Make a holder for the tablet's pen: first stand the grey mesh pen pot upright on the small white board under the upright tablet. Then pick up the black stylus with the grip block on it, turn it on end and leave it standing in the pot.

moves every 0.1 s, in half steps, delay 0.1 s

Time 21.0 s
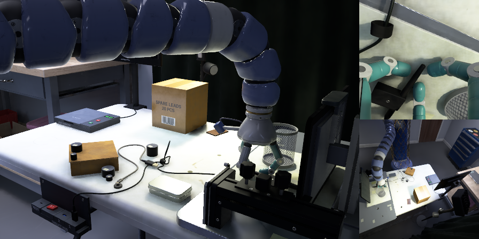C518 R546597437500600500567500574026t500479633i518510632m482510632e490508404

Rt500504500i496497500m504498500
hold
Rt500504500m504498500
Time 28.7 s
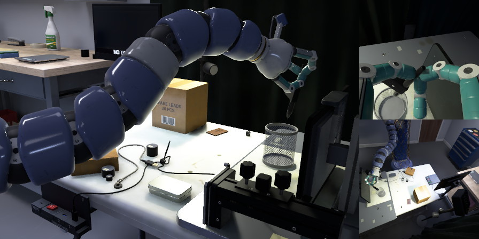C518 R574538448583542537529525407003t500486631i508505630m497504631e472541382

R496564499498500510500
R496580499
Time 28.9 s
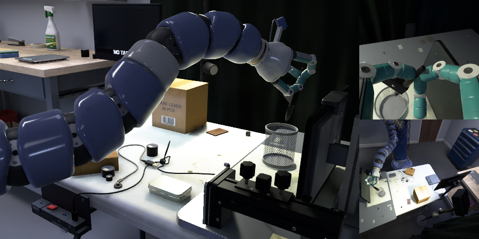C518 R573542448582544537528525407003t500486631i508505630m497504631e472543382

R496588496500500506500
R497588497
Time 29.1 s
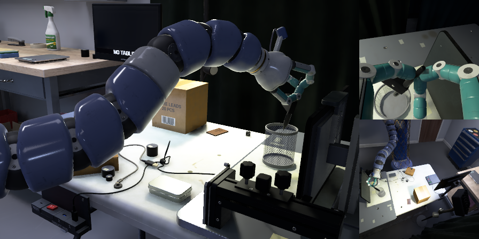C518 R573549448581546537528525407003t500486631i508505630m497504631e472547381

R497582497
R499570496
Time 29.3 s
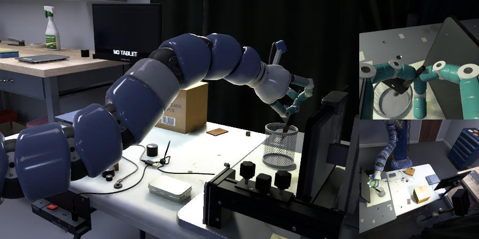C518 R573556447581546537527526407003t500486631i508505630m497504631e471551380

R497554494
R497536494
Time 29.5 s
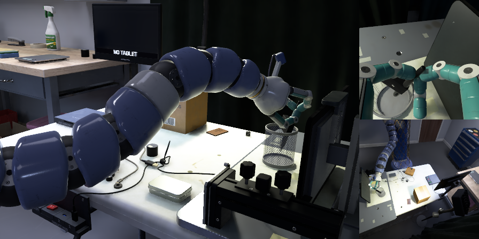C518 R573562447581546537527526407003t500486631i508505630m497504631e471554378

R497520497m507488493
hold
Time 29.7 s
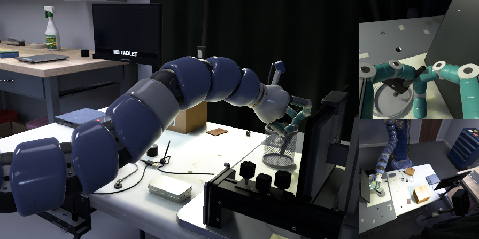C518 R573566447581547537527526407003t500486631i508505630m497504631e471556378

hold
hold
